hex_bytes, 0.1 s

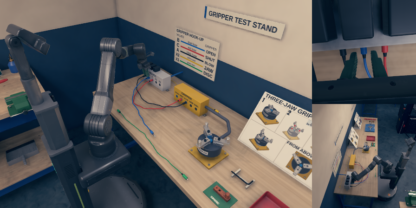R -90 823 1529, 16 98 12, 59 0 -81, 26. Base. Camera 1764, -1 59 81, 100 2 0

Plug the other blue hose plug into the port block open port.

7988627A77EE7FC85EB8E800800800
